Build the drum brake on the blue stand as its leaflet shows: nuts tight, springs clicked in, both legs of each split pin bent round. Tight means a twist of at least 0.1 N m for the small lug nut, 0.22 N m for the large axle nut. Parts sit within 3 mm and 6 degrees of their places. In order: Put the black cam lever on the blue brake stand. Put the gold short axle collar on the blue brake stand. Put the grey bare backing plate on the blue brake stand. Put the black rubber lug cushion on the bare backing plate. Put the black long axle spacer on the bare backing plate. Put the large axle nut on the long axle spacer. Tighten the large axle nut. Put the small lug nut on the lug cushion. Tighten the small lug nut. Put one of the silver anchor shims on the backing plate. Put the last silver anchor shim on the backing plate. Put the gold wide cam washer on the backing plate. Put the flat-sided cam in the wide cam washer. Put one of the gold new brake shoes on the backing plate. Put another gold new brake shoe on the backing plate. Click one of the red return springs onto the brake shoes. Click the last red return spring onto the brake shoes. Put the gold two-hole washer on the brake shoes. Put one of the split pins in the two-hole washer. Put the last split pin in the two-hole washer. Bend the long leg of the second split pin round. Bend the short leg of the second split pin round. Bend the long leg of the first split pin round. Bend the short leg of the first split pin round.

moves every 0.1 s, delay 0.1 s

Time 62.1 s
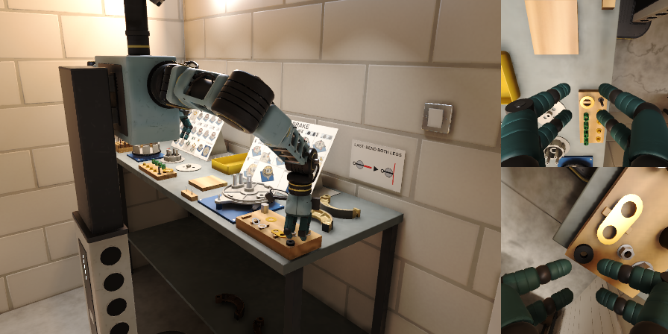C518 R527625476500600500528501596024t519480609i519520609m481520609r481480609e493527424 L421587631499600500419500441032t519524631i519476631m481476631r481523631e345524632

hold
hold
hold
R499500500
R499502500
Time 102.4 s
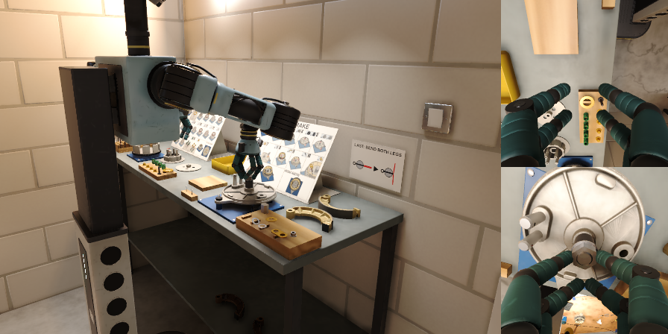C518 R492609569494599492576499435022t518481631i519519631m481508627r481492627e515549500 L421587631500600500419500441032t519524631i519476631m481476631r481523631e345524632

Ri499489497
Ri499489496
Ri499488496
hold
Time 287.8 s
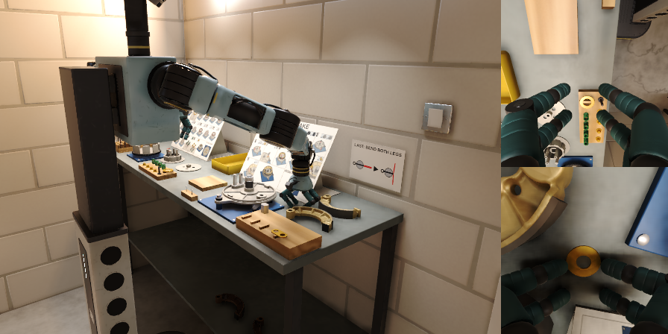C518 R540639561500600500419500559024t519480609i519520609m481521609r481480609e515553496 L421587631500600500419500441032t519524631i519476631m481476631r481523631e345524632

R500501499t500505500i500495500m500495500r500505500
Rt500505500i500495500m500495500r500505500
Rt500500499i500499500m500495500r500505500
Rt500500499i500500499m500495500r500505500
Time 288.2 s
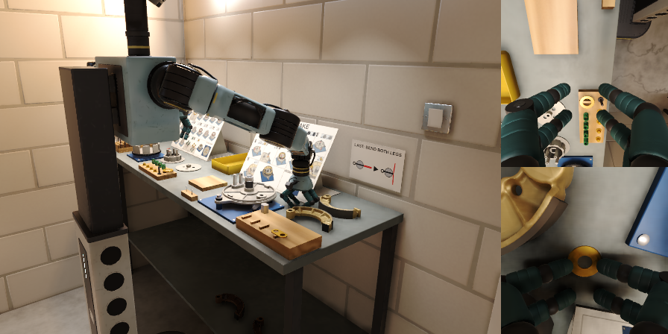C518 R540639561500600500419500559022t519481609i519519609m481515609r481485609e515552496 L421587631500600500419500441032t519524631i519476631m481476631r481523631e345524632

R500501499m500495500r500505500
R500500499m500495500r500505500
Rm500495500r500505500
Rm500495500r500505500
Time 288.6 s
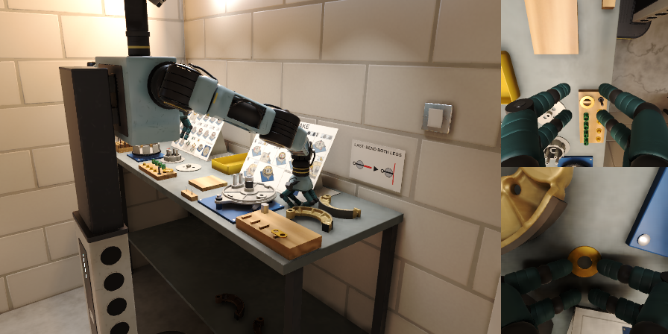C518 R540639561500600499419500559022t519481609i519520609m481510609r481490609e515553496 L421587631499600500419500441032t519524631i519476631m481476631r481523631e345524632

Rm500495500r500505500
Rm500495500r500504500
Rt500502499i500496499m500498498r500502498
Rt500506497i500491496m500494495r500506495
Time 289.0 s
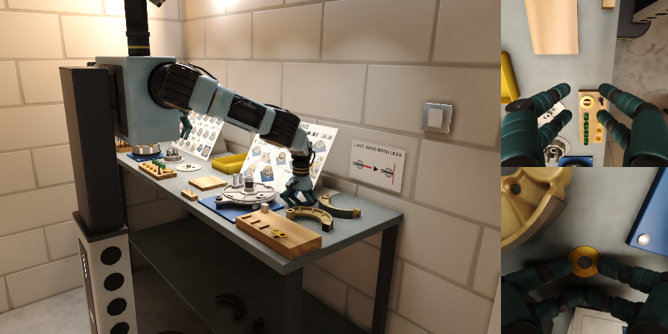C518 R540639562500600500419500559022t519481609i519519609m481506609r481493609e515553496 L421587631500600500419500441032t519524631i519476631m481476631r481523631e345524632

Rt500509495i500487493m500490491r500510491
Ri500487492
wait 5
R499489499
R499477498
R498466498500501500500
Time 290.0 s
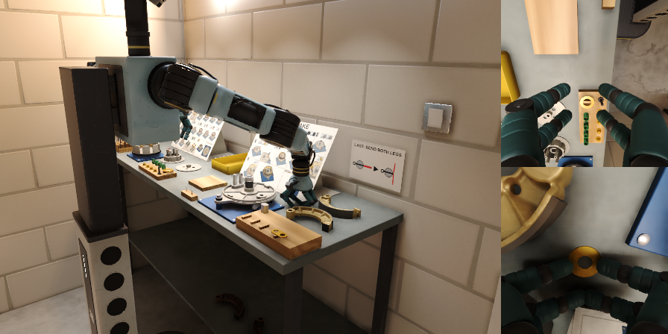C518 R540636561500600500419500559021t519482609i519519609m481505607r481495607e516551495 L421587631499600500419499441032t519524631i519476631m481476631r481523631e345524632

R494462498500504500500
R482464497500513500500
R469469496500522500500
R457475494500531501500
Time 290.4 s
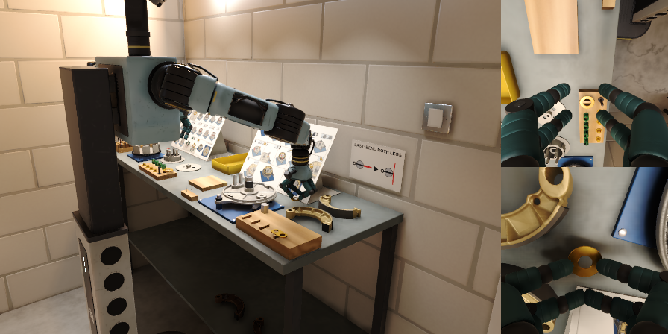C518 R535625561501600500426501567021t519482609i519519609m481505607r481495607e518547490 L421587631499600500419499441032t519524631i519476631m481476631r481523631e345524632

R451479494500536501500e503496484
R447483493500539501500e502497488
R447487493500539501500
R453494494500535501500
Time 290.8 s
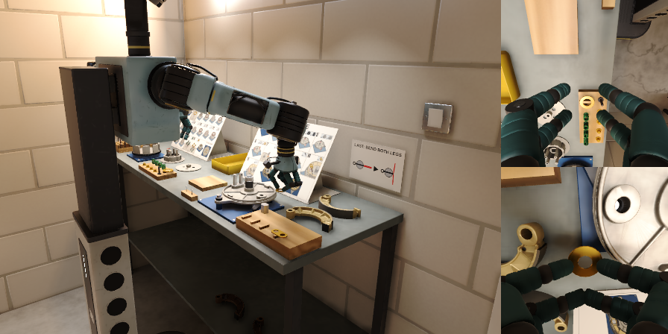C518 R520619559501600500458500591021t519482609i519519609m481505607r481495607e519546485 L421587631500600500419500441032t519524631i519476631m481476631r481523631e345524632

R462501495500528501500
R475504496500519501500
hold
hold
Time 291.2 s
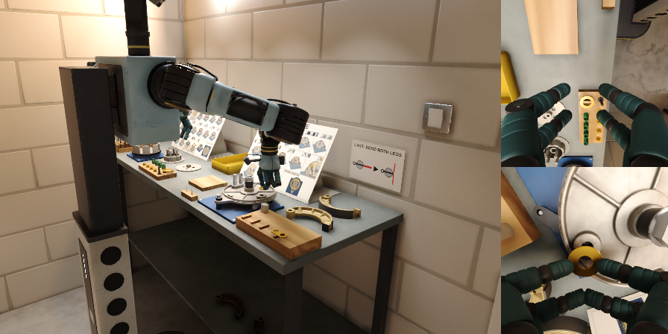C518 R510620558500600500482500598021t519482609i519519609m481505607r481495607e519548484 L421587631500600500419500441032t519524631i519476631m481476631r481523631e345524632

hold
hold
R499500499
R499503499
R500509500
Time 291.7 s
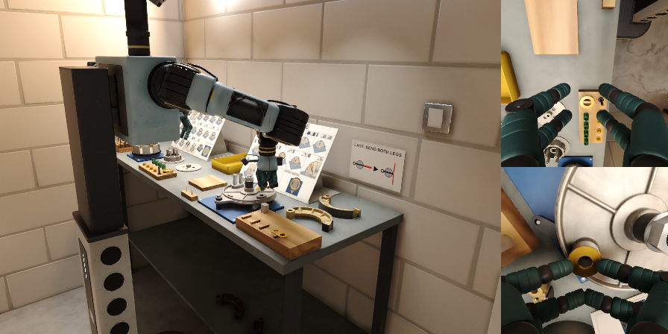C518 R510620558500600500483500599021t519482609i519519609m481505607r481495607e519548484 L421587631500600500419500441032t519524631i519476631m481476631r481523631e345524632

R501514500
R501516499
R500513499
hold
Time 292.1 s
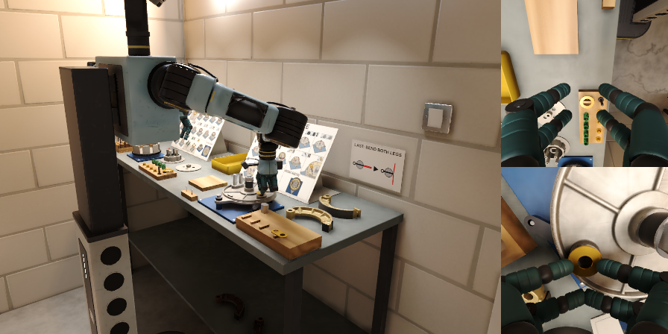C518 R510625559500600500483500599021t519482609i519519609m481505607r481495607e518550485 L421587631500600500419500441032t519524631i519476631m481476631r481523631e345524632

hold
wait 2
Rt500506497i500489493m500493495r500507495
Rt500502499i500496498m500498498r500502498
Rt500499500i500501500m500501500r500499500
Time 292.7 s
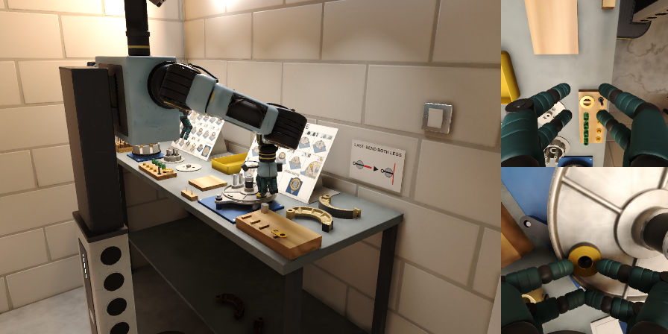C518 R510625559500600500483500599021t519482609i519519609m481506608r481494608e518551485 L421587631500600500419500441032t519524631i519476631m481476631r481523631e345524632

Rt500497500i500504500m500503500r500497500
Rt500494500i500506501m500505500r500495500
Rm500515500r500485500
Rt500498500i500501500m500515501r500485501
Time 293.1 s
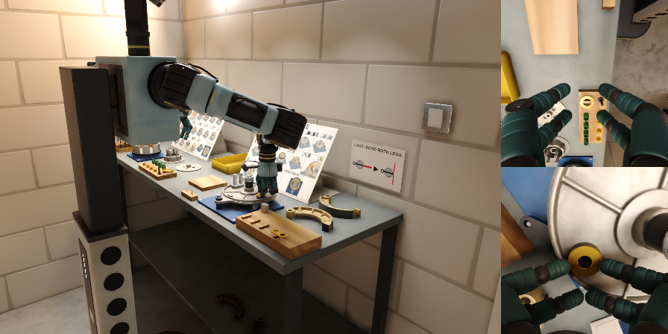C518 R510625559500600500483500599031t519477609i519524610m481512608r481488608e518550485 L421587631500600500419500441032t519524631i519476631m481476631r481523631e345524632

hold
R500499498
R500495498
R500490497500501500500
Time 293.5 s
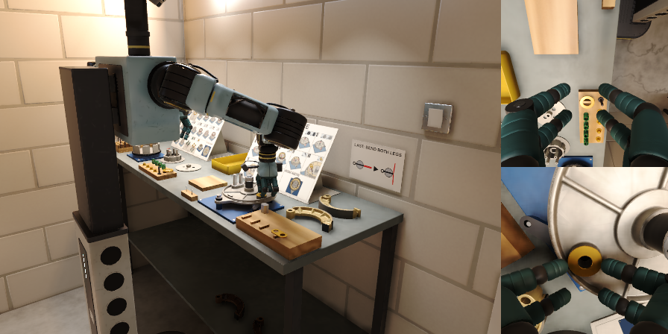C518 R510625558500600500483500599031t519477609i519524609m481523609r481477609e518550484 L421587631500600500419500441032t519524631i519476631m481476631r481523631e345524632

R500483492500508500500
R500479484500516500500
R500480474500526500500
R500484466500534500500
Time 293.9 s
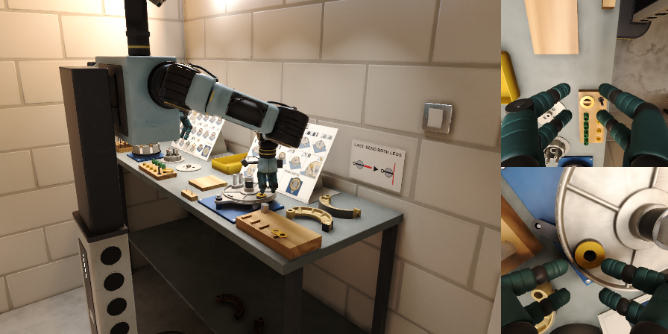C518 R510619554500600500502500600031t519477609i519524609m481523609r481477609e519548480 L421587631500600500419499441032t519524631i519476631m481476631r481523631e345524632

R499489462500539500500e500493464
R500492460500541500500
R499494460500541500500
R500494460499542500500
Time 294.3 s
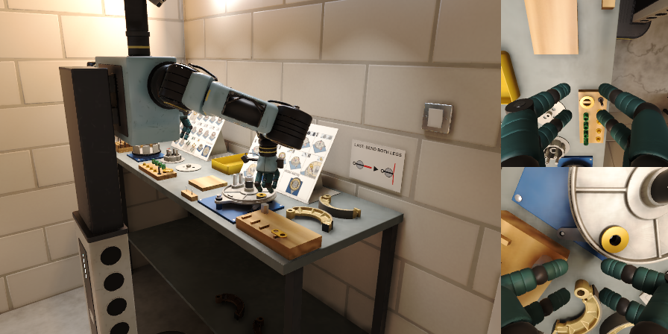C518 R510616543500600501539499592031t519477609i519524609m481523609r481477609e518546468 L421587631500600500419500441032t519524631i519476631m481476631r481523631e345524632

R499496460499542501500
R500498461499541501500
R500503465500536500500
R500507471500530500500
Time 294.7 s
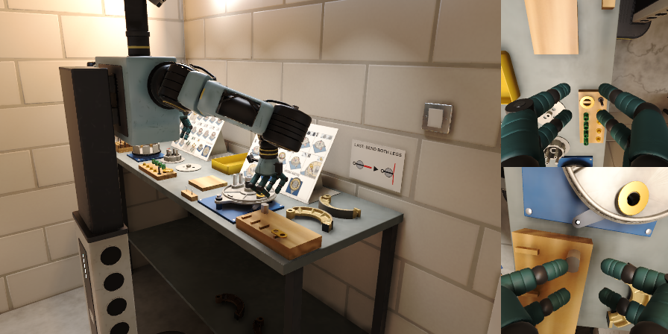C518 R510616531500600500575500566031t519477609i519524609m481523609r481477609e515545456 L421587631500600500419500441032t519524631i519476631m481476631r481523631e345524632

R500507480500520500500
hold
hold
hold
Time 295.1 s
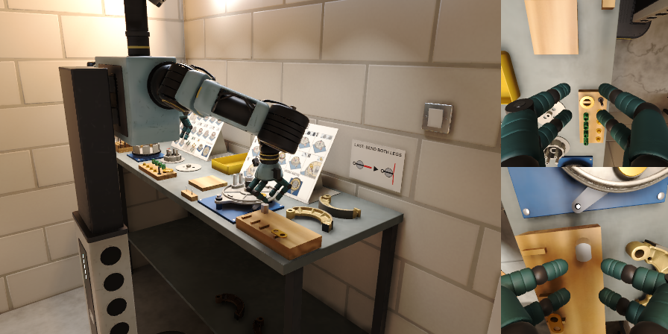C518 R510617526500600500586500551030t519477609i519524609m481523609r481477609e513544451 L421587631499600500419500441032t519524631i519476631m481476631r481523631e345524632

hold
R499503500499495500500
R500507501500491500500
R500514501500490500500
R500521500500491500500
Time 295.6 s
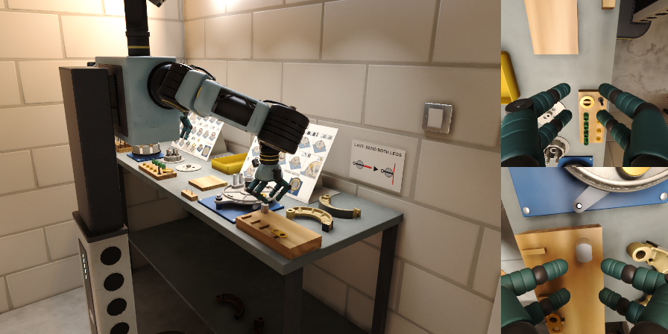C518 R510619526500600500582500557030t519477609i519524609m481523609r481477609e513545452 L421587631500600500419500441032t519524631i519476631m481476631r481523631e345524632

R500523500
R499522499
R499515499
hold
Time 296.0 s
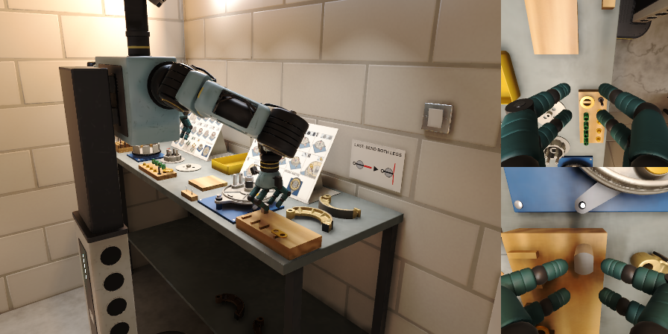C518 R510626526500600500579501561030t519477609i519524609m481523609r481477609e513548454 L421587631499600500419500441032t519524631i519476631m481476631r481523631e345524632

hold
hold
hold
Rt500505500i500495499m500495500r500505500
hold
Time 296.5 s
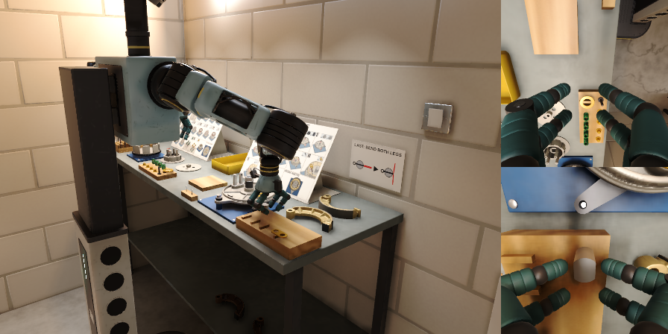C518 R510627526500600500579500561026t519479609i519522609m481521609r481479609e513548454 L421587631499600500419500441032t519524631i519476631m481476631r481523631e345524632

Rt500505500i500495500m500495500r500505500
Rt500505500i500495500m500495500r500505500
Rt500505500i500495500m500495500r500505500
Rt500505500i500495500m500495500r500505500
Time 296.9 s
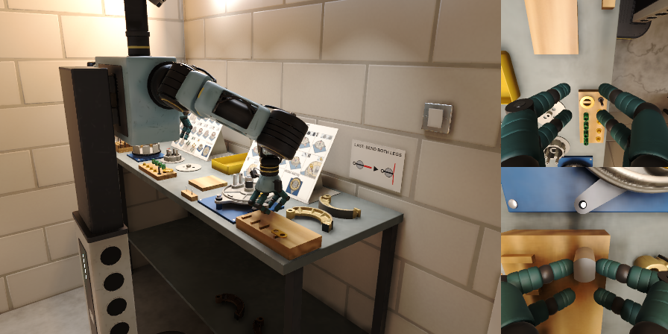C518 R510627526500600500579500561016t519484609i519517609m481516609r481484609e513548454 L421587631499600500419500441032t519524631i519476631m481476631r481523631e345524632

Rt500499500i500501500m500495500r500505500
Ri500501499m500495500r500505500
Rm500495500r500505500
Rm500495500r500505500
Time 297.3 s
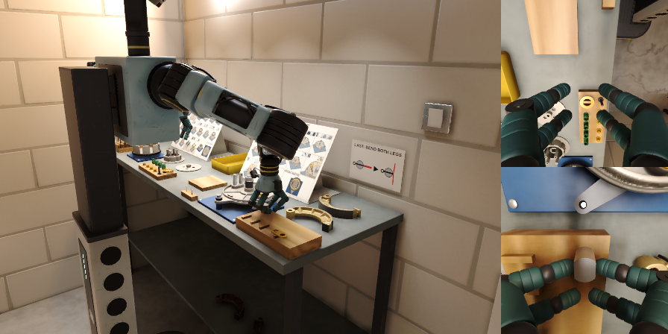C518 R510627526500600500579500561018t519483609i519518609m481510609r481489609e513548454 L421587631499600500419500441032t519524631i519476631m481476631r481523631e345524632

Rm500495500r500505500
Rm500495500r500505500
Rt500502499i500498499m500499499r500501499
Rt500504498i500494498m500496497r500504497
Rt500506496i500491495m500494494r500506494
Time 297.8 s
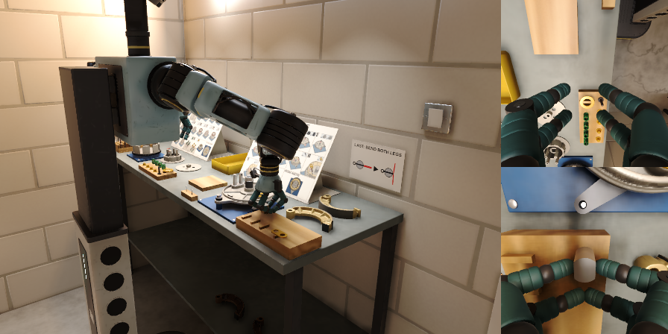C518 R510627526500600500579500561016t519484609i519517608m481507609r481493609e513548454 L421587631499600500419500441032t519524631i519476631m481476631r481523631e345524632

Rm500493495r500507495
Rt500505497
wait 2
R500487499
R500474500e503488497
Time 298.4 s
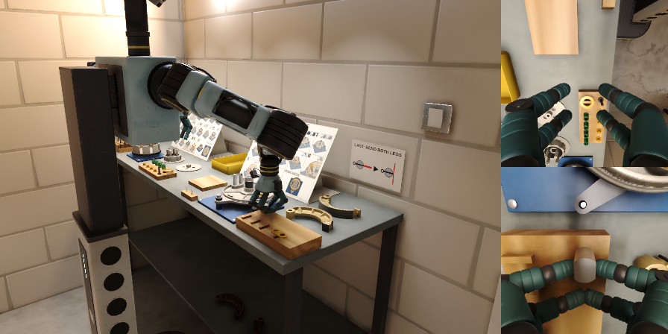C518 R510627526500600500579500561014t519485608i519515608m481506608r481494608e513548454 L421587631499600500419500441032t519524631i519476631m481476631r481523631e345524632

R499462503
R498459508
R497464523
R496472539
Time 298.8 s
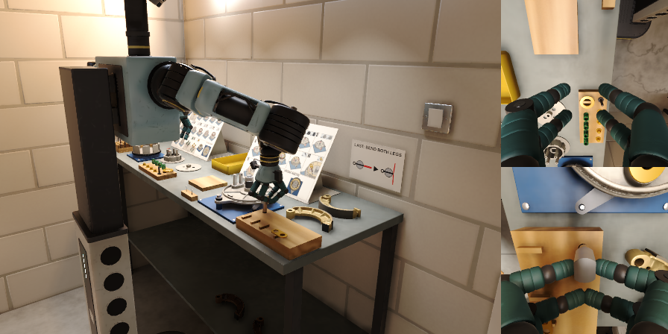C518 R510616528500600500579500561014t519485608i519515608m481506608r481494608e515544454 L421587631499600500419500441032t519524631i519476631m481476631r481523631e345524632

R496481554
R495488560
R495496556500501500500
R495503546e503508547
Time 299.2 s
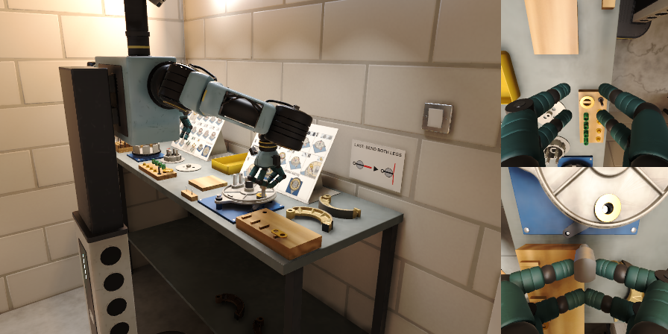C518 R509610544500600499579501561014t519485608i519515608m481506608r481494608e518547471 L421587631499600500419499441032t519524631i519476631m481476631r481523631e345524632

R496506529e501505531
R497504515
hold
hold
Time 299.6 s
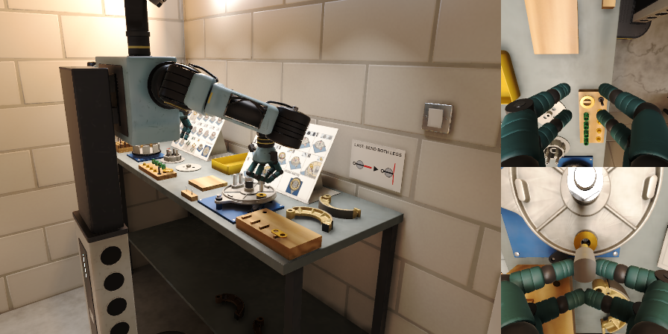C518 R508612554500600499580501560014t519485608i519515608m481506608r481494608e519548479 L421587631500600500419500441032t519524631i519476631m481476631r481523631e345524632

hold
hold
R500501498501499500500
R500503498501499499500
R500505498
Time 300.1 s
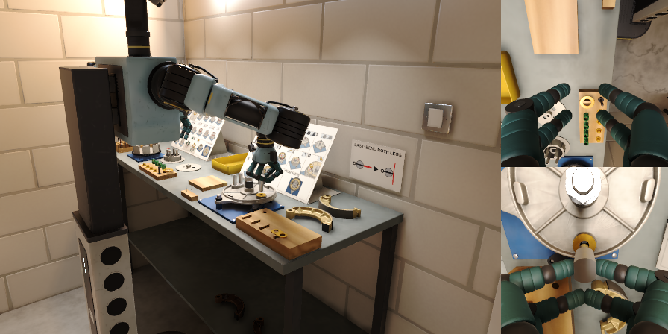C518 R508612554500600500579500561014t519485608i519515608m481506608r481494608e519549479 L421587631500600500419500441032t519524631i519476631m481476631r481523631e345524632

R500506498501499499500
R500507499
R500507499
R499507499
